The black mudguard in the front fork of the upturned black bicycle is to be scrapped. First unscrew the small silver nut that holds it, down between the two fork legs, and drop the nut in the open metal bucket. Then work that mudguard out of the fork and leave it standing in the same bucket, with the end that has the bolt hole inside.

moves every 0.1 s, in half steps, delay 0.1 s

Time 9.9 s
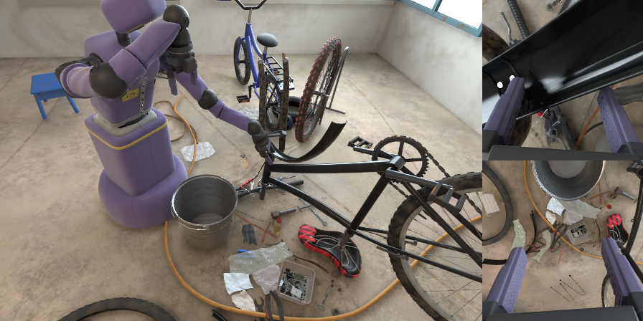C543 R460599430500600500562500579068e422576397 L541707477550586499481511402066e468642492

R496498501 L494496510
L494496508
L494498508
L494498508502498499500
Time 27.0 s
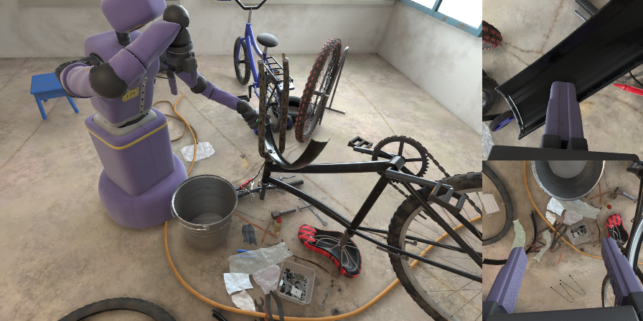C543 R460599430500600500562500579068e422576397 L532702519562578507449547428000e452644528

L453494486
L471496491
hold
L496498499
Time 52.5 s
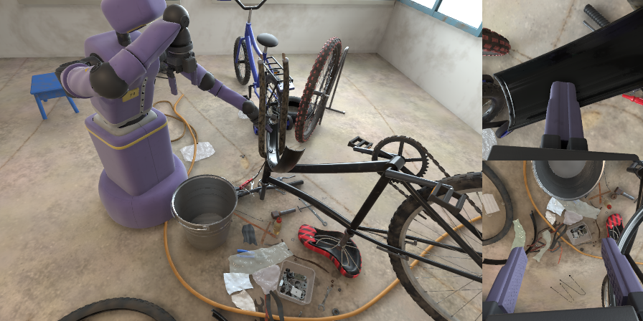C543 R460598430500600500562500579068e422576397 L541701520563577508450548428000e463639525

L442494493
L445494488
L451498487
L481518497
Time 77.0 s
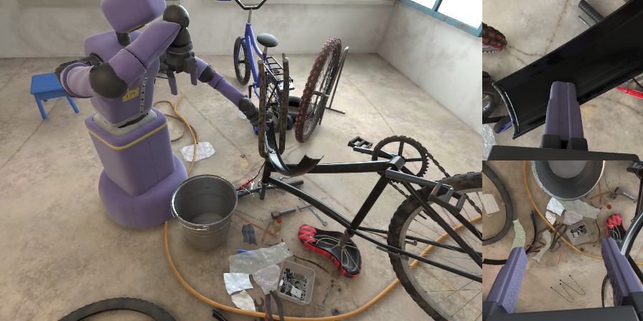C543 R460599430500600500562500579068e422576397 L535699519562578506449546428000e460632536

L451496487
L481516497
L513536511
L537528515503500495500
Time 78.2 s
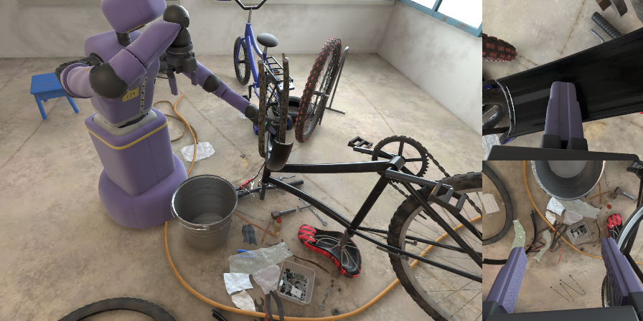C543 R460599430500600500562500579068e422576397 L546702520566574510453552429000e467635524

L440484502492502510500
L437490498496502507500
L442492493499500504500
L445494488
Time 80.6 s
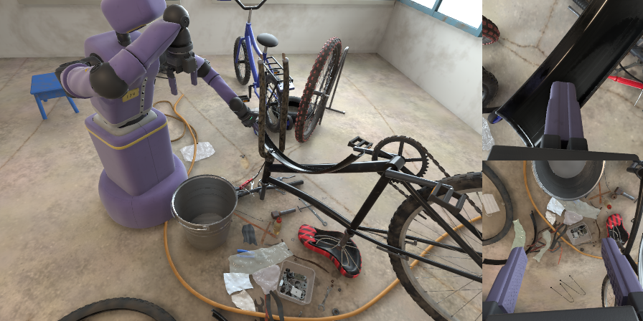C543 R460599430500600500562500579068e422576397 L527698517561579506449546427000e458630540

hold
hold
L502492501
L509486504
L514484506
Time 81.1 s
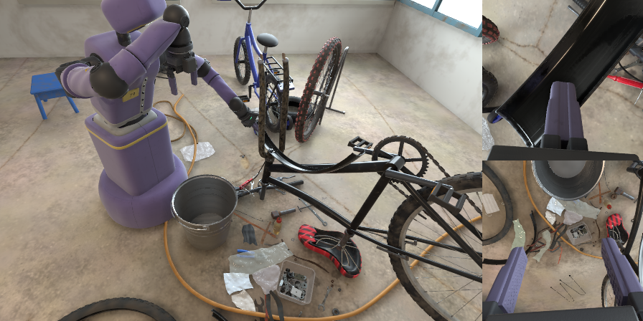C543 R460598430500600500562500579068e422576397 L528697517561579506448546427000e458630540

L514486506
L509490502
hold
hold
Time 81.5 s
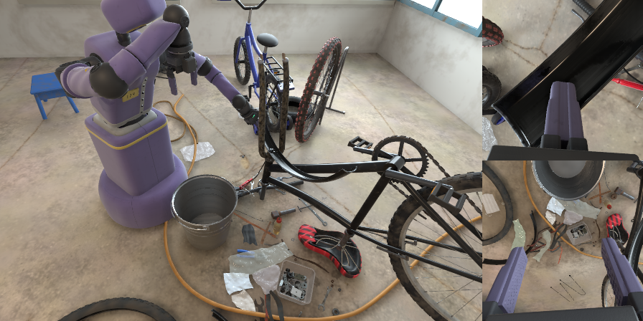C543 R460599430500600500562500579068e422576397 L530695518561579506448546427000e460628540

L498498501
L501498502
L514500505
L529500507
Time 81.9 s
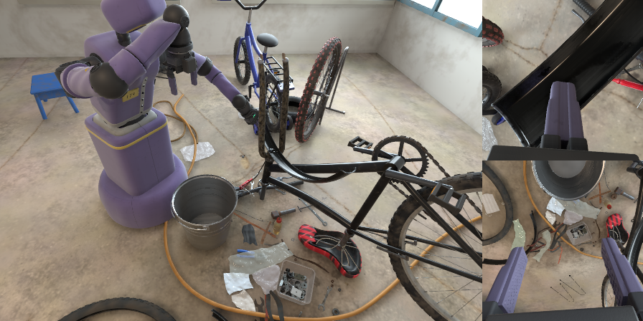C543 R460599430500600500562500579068e422576397 L531695518561579506448546427000e460628539

L535500505
L536500503
L535498501
L535496499
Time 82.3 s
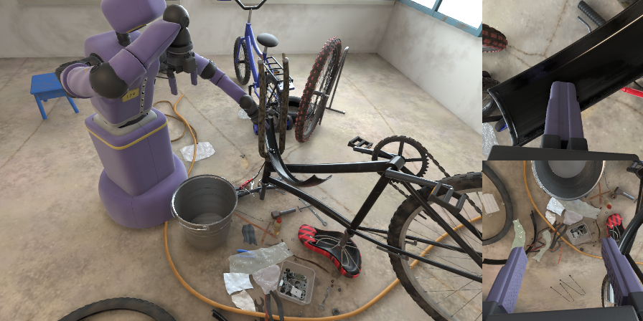C543 R460599430500600500562500579068e422576397 L539696519561579506448545427000e464630535

L534496495
L533496491
L523490492
L513482494
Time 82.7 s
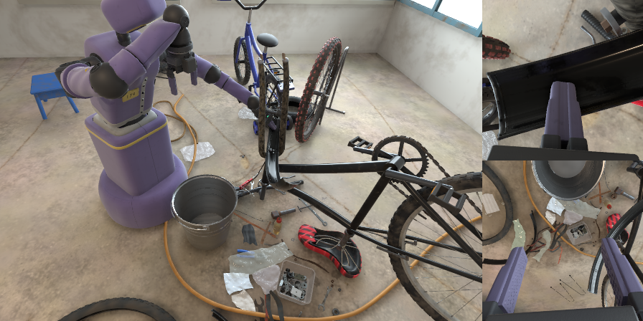C543 R460599430500600500562500579068e422576397 L547696518561579506448545427000e470631527

L503476497
L495472497
L489466499
L488462501
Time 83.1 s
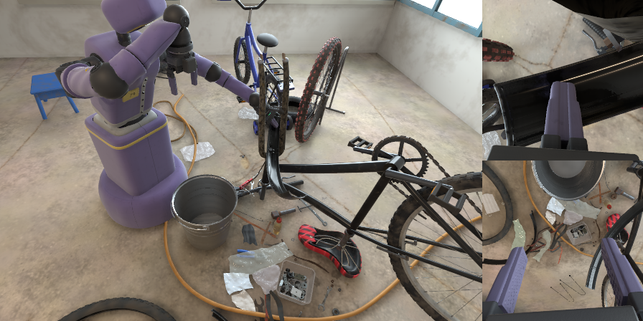C543 R460599430500600500562500579068e422576397 L548690517561579506448546427000e470628530

L490474503
L494488502
hold
hold
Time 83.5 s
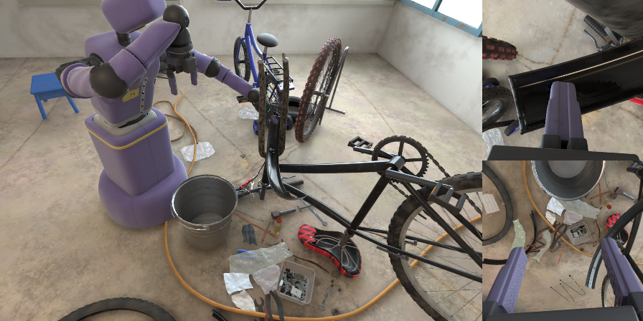C543 R460599430500600500562500579068e422576397 L547687518561579506448546427000e469626533

hold
hold
hold
L496496501
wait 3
L468496496500498500514
L440494492501496502516
L428492488502496501500
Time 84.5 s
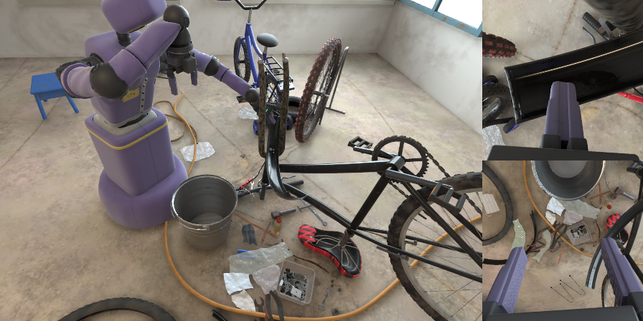C543 R460599430500600500562500579068e422576397 L543686517561579507449545427000e468625535

L427494483502496501500
L429498474501496504500
L430502465504496505500
L437504451504494505500
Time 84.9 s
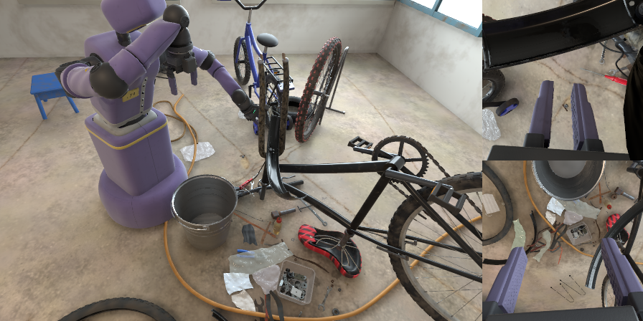C543 R460599430500600500562500579068e422576397 L526686511558580511450546427016e462623542

L444506441503494503500
L457508433503494503500
L470510427504494505500
L488512425505494505500
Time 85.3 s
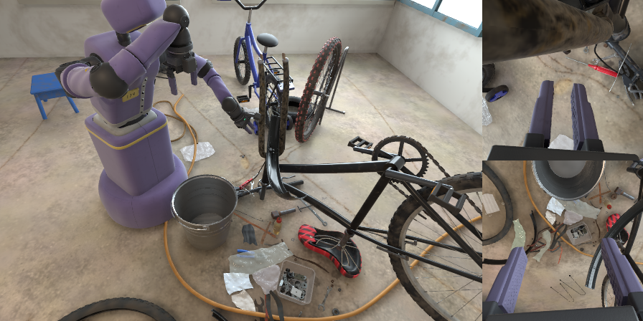C543 R460599430500600500562500579068e422576397 L517688497555582516452546425016e461633534

L505514426505494503500
L524516435505494503500
L540516448505494505500
L553516467504494505500
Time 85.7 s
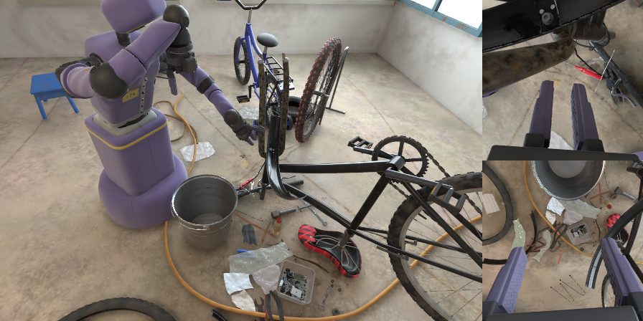C543 R460599430500600500562500579068e422576397 L520692484552583522455548425016e463641521

L560516484503494503500
L563518502504494501500
L564520516504494501500
L559518527502496501500
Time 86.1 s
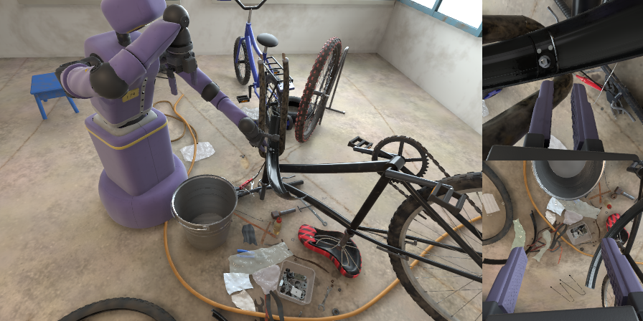C543 R460599430500600500562500579068e422576397 L536698482548583528457550425016e471639502

L551516534501496502500
L528508526
L505498511
hold
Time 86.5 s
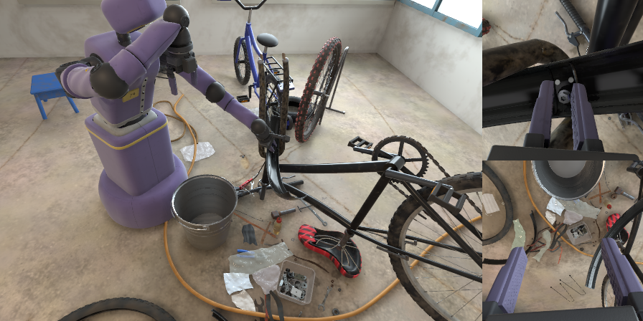C543 R460599430500600500562500579068e422576397 L543700486546584529458549424016e476635494

hold
L492504508
L489512511
L488512508
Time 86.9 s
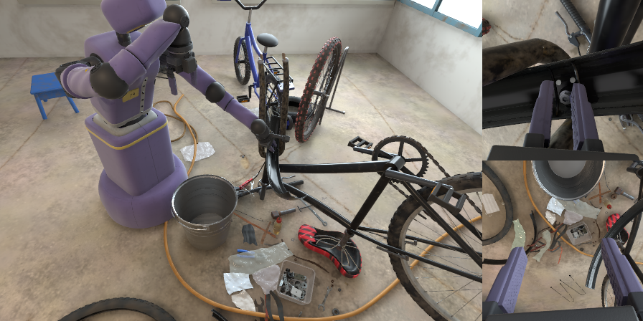C543 R460599430500600500562500579068e422576397 L543702487546584529458550424016e475635494

L489506505
L491502505
L491500505
L491496505
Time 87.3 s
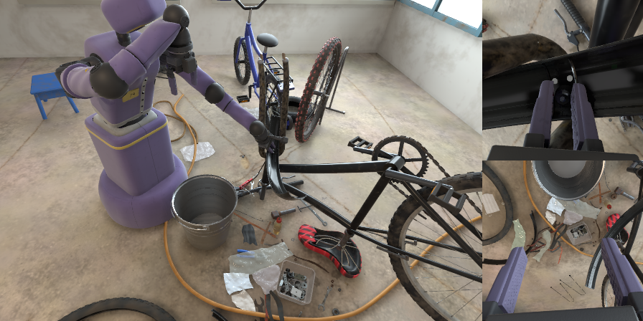C543 R460598430500600500562500579068e422576397 L542704487547584529458550424016e475636494

hold
hold
hold
hold
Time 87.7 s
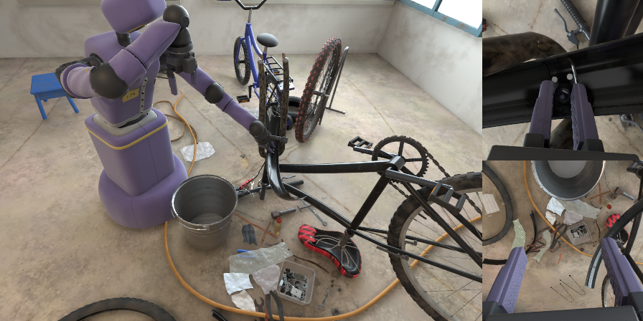C543 R460599430500600500562500579068e422576397 L542704488547584529458549424016e475636494

L493498504502500499494
hold
hold
L495496505500500500497
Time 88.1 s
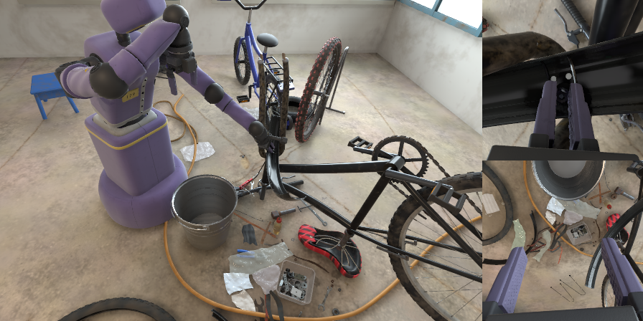C543 R460599430500600500562500579068e422576397 L542704487547583529458550424011e475636494

hold
L495496505500498500497
L493496506500498500497
L495496505502500499500
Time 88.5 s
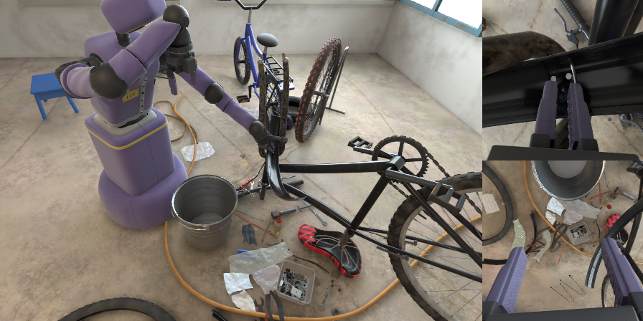C543 R460599430500600500562500579068e422576397 L542704487546584529458549424010e475636494

L495496505502500499497
hold
hold
L495494504
L495490504
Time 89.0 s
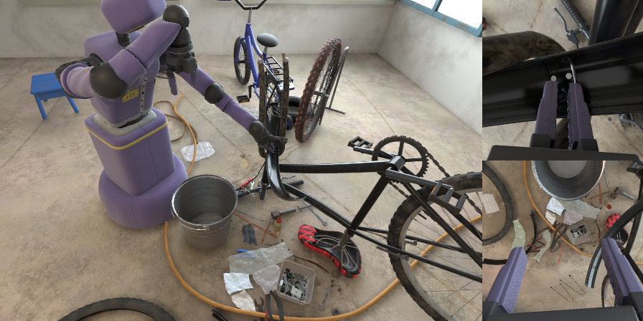C543 R460599430500600500562500579068e422576397 L542704487546584529458550424009e475636494

L496486501
L496482499
L496480495
L496482493
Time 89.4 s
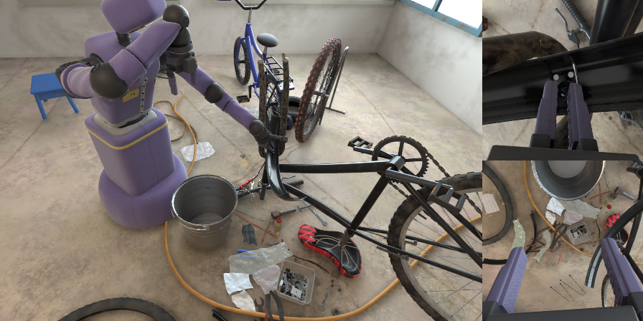C543 R460598430500600500562500579068e422576397 L542702487546584529458550424009e474636496

L496486495
hold
hold
hold
L479490483504514501500
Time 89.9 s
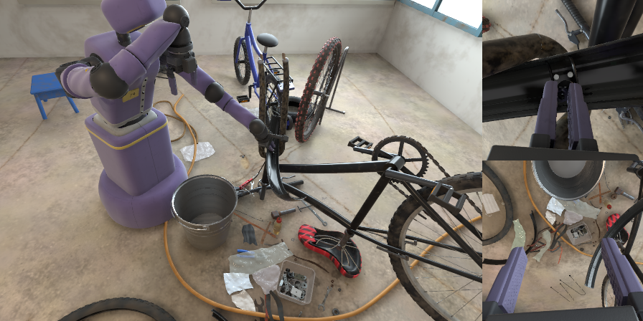C543 R460599430500600500562500579068e422576397 L542701486547584529458550424009e474636496

L459484464508526500500
L451486457512530499500
L452492459513532501500e487510514
L452500459513534501500
